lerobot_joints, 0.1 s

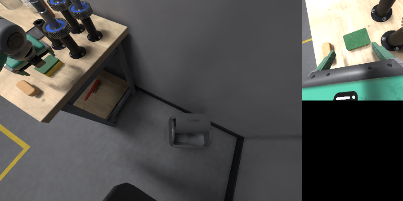R joints -103 89 79 97 -54 -92 106, 294 564 981, 5 60 -80, 100 -9 -1, 110. Torso joints 19. Base. Camera 249 26 1307, 32 17 -93, 46 -89 0
{"j1.pos": -103.4, "j2.pos": 89.0, "j3.pos": 78.9, "j4.pos": 96.8, "j5.pos": -54.2, "j6.pos": -92.3, "j7.pos": 106.3, "grip.pos": 100, "t1.pos": 19.2, "forward.pos": 0.0, "left.pos": 0.0, "turn_left.pos": 0.0}

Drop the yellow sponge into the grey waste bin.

{"j1.pos": -100.0, "j2.pos": 87.8, "j3.pos": 80.5, "j4.pos": 89.4, "j5.pos": -52.1, "j6.pos": -89.5, "j7.pos": 107.3, "grip.pos": 100, "t1.pos": 19.2, "forward.pos": -0.2, "left.pos": 0.0, "turn_left.pos": 0.0}
